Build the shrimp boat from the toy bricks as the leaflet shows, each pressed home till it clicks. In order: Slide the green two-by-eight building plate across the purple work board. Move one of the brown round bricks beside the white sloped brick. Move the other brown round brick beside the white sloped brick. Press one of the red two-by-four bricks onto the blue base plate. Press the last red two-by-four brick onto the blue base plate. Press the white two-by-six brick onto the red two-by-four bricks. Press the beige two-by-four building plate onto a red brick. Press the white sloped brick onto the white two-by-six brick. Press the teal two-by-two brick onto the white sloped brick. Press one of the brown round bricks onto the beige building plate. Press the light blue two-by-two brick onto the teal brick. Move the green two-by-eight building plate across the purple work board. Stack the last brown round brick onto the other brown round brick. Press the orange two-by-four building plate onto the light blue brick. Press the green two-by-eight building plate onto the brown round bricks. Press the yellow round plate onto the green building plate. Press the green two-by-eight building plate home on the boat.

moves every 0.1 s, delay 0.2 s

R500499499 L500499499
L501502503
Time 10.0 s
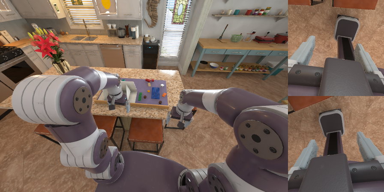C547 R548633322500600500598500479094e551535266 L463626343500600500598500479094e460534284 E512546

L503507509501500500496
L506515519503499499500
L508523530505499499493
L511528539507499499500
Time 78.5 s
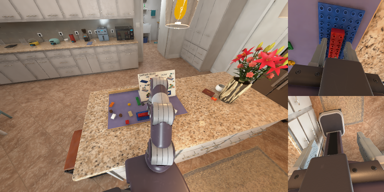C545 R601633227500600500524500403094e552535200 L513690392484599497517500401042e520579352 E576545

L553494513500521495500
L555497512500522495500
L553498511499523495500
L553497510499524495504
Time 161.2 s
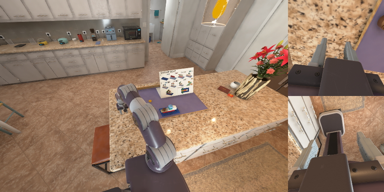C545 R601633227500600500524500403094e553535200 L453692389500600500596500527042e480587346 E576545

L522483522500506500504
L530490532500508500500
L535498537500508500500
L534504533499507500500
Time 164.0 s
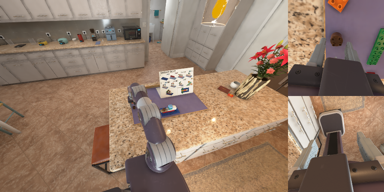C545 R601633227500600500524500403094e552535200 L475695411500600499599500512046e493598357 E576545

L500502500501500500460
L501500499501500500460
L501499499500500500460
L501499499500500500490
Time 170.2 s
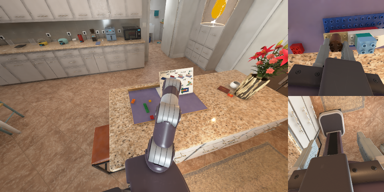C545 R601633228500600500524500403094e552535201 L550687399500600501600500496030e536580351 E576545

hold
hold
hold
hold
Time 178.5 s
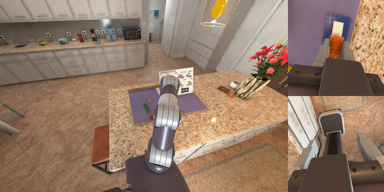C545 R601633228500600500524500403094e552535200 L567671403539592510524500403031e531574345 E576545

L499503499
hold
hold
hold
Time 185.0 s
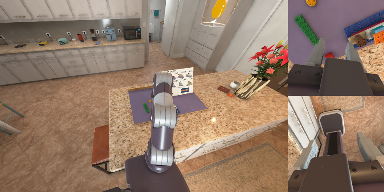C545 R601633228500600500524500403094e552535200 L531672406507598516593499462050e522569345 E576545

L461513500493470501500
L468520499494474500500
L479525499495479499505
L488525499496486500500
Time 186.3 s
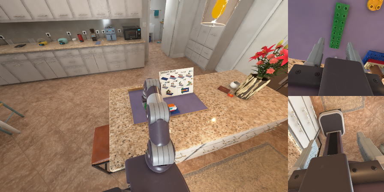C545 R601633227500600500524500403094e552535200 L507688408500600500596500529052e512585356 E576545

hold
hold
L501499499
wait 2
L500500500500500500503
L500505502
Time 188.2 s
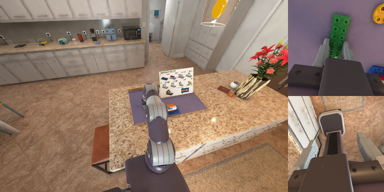C545 R601633227500600500524500403094e552535200 L507702412500600500596500529031e511597360 E576545

L501481497
L503467497
L507454497500501500500
L516449494499502500500
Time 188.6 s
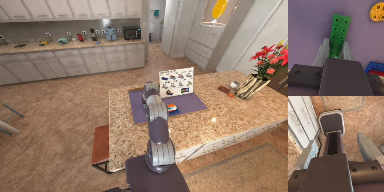C545 R601633227500600500524500403094e552535200 L507696411500600501596500529031e511594359 E576545

L527451490499502500500
L540463487499502500500
L549478485499502500500
L555489484499502500500
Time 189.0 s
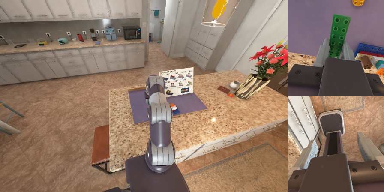C545 R601633227500600500524500403094e552535200 L514678409500600501596500527031e516579353 E576545

L557494484500502500500
L553498484500502499500
L547501485
L532504489
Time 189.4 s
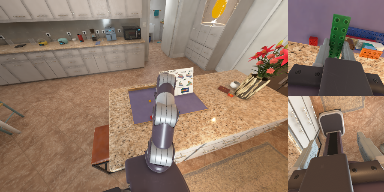C545 R601633227500600500524500403094e552535200 L538672403499600501597501524031e527572348 E576545

L518507494
L508508497
L502506498
hold
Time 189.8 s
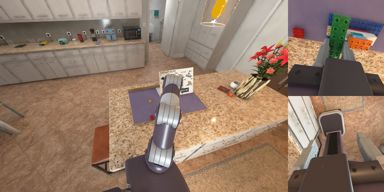C545 R601633228500600500524500403094e552535200 L550675399500600500597500523031e535573347 E576545

hold
L500499499
hold
L500500499
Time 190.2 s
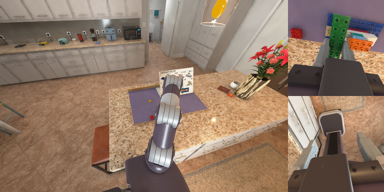C545 R601633227500600500524500403094e552535200 L551676399500600500597500523031e536574347 E576545

L499504499
L499509498
L499512498
L499513498
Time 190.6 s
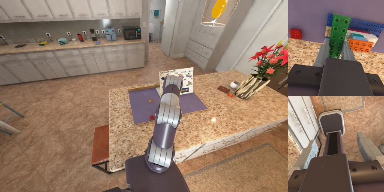C545 R601633228500600500524500403094e552535200 L551678399500600500597500523031e536574348 E576545

L500510498
L501505498
L501502499
L501501499
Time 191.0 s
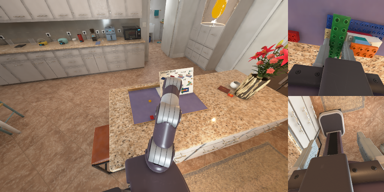C545 R601633227500600500524500403094e552535200 L551683399500600500597500523031e536578349 E576545

L499501500
L497501500
L496501499
L496501498
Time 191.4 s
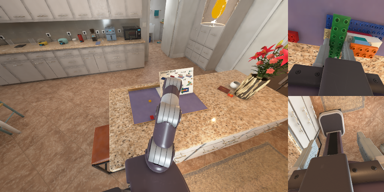C545 R601633228500600500524500403094e552535200 L551683399500600500597500523031e537578350 E576545

L497501496
L499501494
L501501495
L502501496
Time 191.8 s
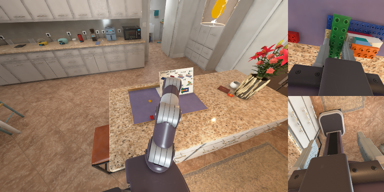C545 R601633228500600500524500403094e552535200 L550683399501600501597499523031e536578350 E576545

L502500499
L502500500
L501502500
L499503499500500500500
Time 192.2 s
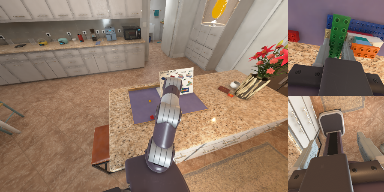C545 R601633228500600500524500403094e552535200 L551683398500600500597500523031e537578349 E576545

L499507499
L499511499
L499511499
hold
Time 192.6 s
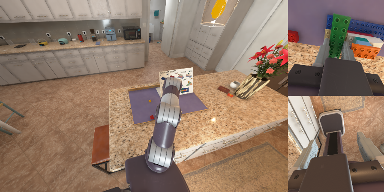C545 R601633228500600500524500403094e552535201 L551684399500600500597500523031e537579350 E576545

L499507499
L499504499
hold
hold
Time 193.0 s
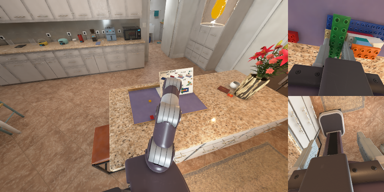C545 R601634228500600500524500403094e552535201 L551684399500600501597500523031e537579351 E576545

hold
L500499500
hold
hold
hold
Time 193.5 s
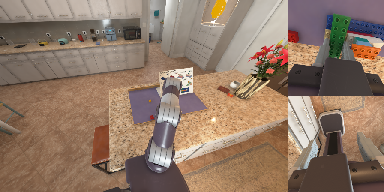C545 R601633228500600500524500403094e552535201 L551684399500600500597500523031e537579350 E576545

L500498498
hold
hold
L499499499
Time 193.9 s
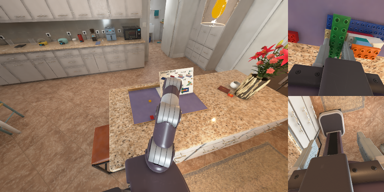C545 R601633228500600500524500403094e552535200 L551684398500600500597500523031e537579350 E576545

hold
L499499499500500500514
L499499499500500500505
hold
hold
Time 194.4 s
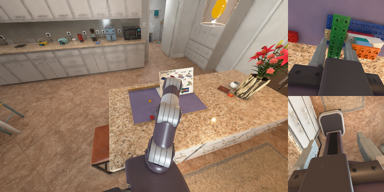C545 R601633227500600500524500403094e552535200 L551684398500600500597500523044e537579350 E576545

L500495499
L499489498
L495479502501499500500
L488468510502499500505
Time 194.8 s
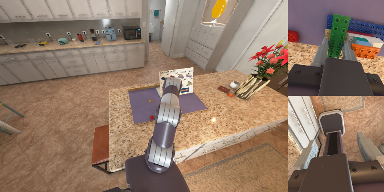C545 R601633227500600500524500403094e552535200 L551684398500600500597500523036e536578350 E576545

L478469522503498501506
L468482534504496501500
L462495543504495502504
L462502546505495502500
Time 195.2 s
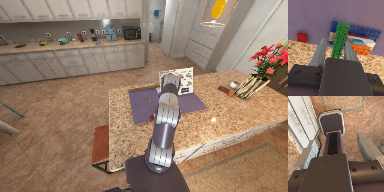C545 R601633228500600500524500403094e552535201 L544672406499600503597500526042e533573348 E576545

L463506545506495502504
L464509543507494502500
L468517536507495502500
L475529526506496502500
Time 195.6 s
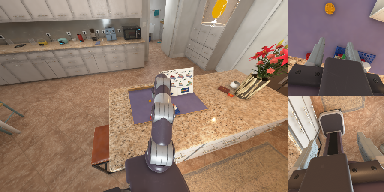C545 R601633227500600500524500403094e552535200 L529673424497599509594500533050e526583356 E576545

L483532516504497502500
L491526507
L498517501502500501505
L500511499
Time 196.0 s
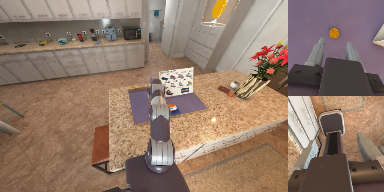C545 R601633227500600500524500403094e552535200 L519684435494599515592500538050e521598362 E576545

L500506498501500500497
hold
hold
hold
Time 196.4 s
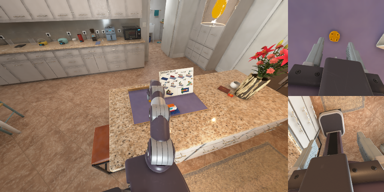C545 R601633227500600500524500403094e552535200 L519689435493598516592500538052e521602363 E576545

hold
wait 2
L498504500500500500503
L497511501500500500494
L495519502
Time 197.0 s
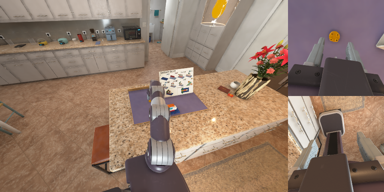C545 R601633227500600500524500403094e552535200 L519689435493598516592500538052e521602363 E576545

L494522503
L496520502500499500500
L498514502
L499508500
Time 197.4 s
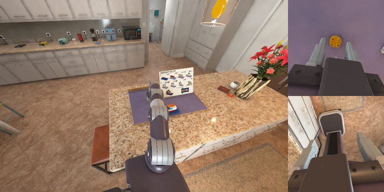C545 R601633227500600500524500403094e552535200 L518695436493599516592500538046e520611364 E576545

L500502500501500500460
L500500499501500500460
L500499499501500500490
L499499498500500500490
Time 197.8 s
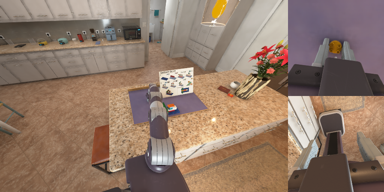C545 R601633227500600500524500403094e552535200 L517701437493599516592500539030e520616364 E576545

L499497498500500500490
L499490498
L499480498500501500500
L502464495500502500500
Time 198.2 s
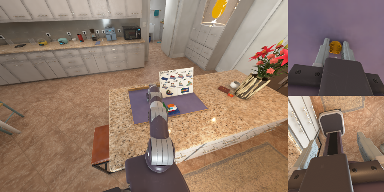C545 R601633227500600500524500403094e552535200 L517701437493598516592500539031e520616364 E576545

L506452491500503500500
L513446484499504500500
L520451476499504500500
L530464467499505500500
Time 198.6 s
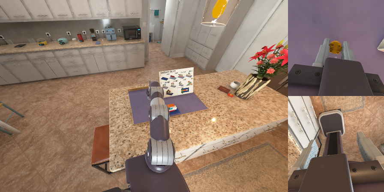C545 R601633227500600500524500403094e552535200 L518688436493598517593500536031e520601362 E576545

L537480459499505500500
L541491454499505500500
L541496452498505499500
L538498454498504499500
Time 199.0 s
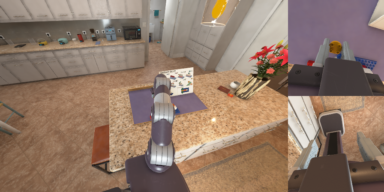C545 R601633227500600500524500403094e552535200 L529673423494598518595500530031e526580354 E576545

L534499459499503500500
L525503469499502500500
L515507481
L508508490
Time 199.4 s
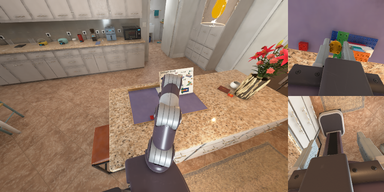C545 R601633227500600500524500403094e552535200 L544672407495598518597500525031e534570344 E576545

L503507496
hold
L500500498
hold
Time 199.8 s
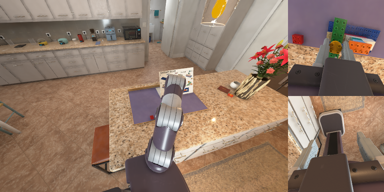C545 R601633228500600500524500403094e552535200 L549675400496599517597500524031e537570343 E576545

hold
hold
hold
L499499499
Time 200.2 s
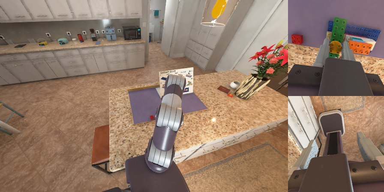C545 R601633228500600500524500403094e552535200 L550676400496599517597500524031e537570343 E576545

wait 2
L500503499
L501507499500501500500
L502511499
L501511499
L500508499
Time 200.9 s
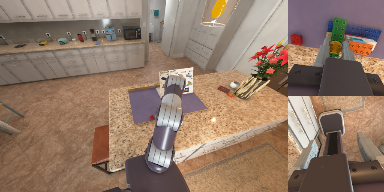C545 R601633228500600500524500403094e552535200 L550677400496599517597500523031e537571344 E576545

L500504499
L501501499
L502501499
L501500500
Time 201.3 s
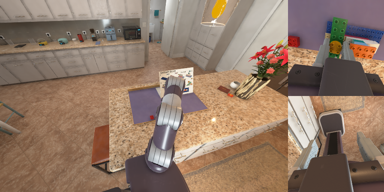C545 R601633227500600500524500403094e552535200 L550681400496599516597500523031e538574345 E576545

L499500501
L498500500
L497500498
L497500497
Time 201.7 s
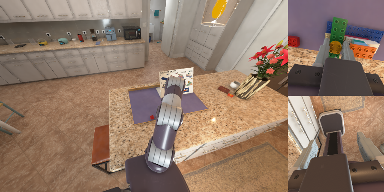C545 R601633228500600500524500403094e552535200 L551681400496599516597501523031e538574345 E576545

L499500496
L501501495
L502501496
L503501498
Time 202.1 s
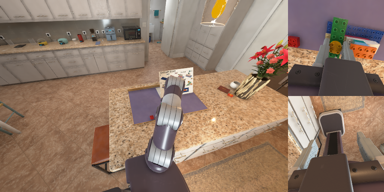C545 R601633228500600500524500403094e552535200 L550681400496598517597500523031e537574345 E576545

L502501500
L500502500500500499500
L498504499
L498507499
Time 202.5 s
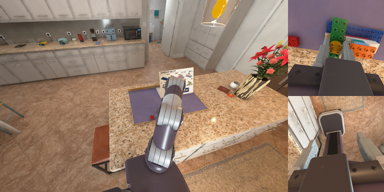C545 R601633228500600500524500403094e552535200 L551682400495598517597501523031e539574345 E576545

L499510498
L500510498
hold
L500505498
